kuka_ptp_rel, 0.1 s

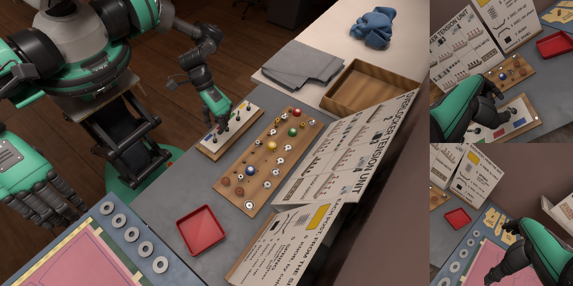R joints 88 75 -47 123 -101 93 -137, 452 -281 1122, 0 0 -100, 100 0 0, 96, tips 15 -12 123, 21 106 124, 4 106 125, -13 107 122, -28 104 102. L joints 42 47 -39 132 35 -90 57, 459 131 913, 0 -11 -99, -100 1 0, 15, tips 15 -26 124, 15 -68 125, 6 -44 73, -10 -40 65, -22 -40 58. Torso joints 229. Base. Camera 793 -237 1525, -39 43 -81, 76 65 -3

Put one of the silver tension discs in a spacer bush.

L: PTP_REL {A1 0.03, A2 -0.03, A3 -0.01, A4 0.01, A5 0.00, A6 -0.05, A7 0.01}
L: SET_little({little_x 0.5, little_y 1.1, little_z 1.5})
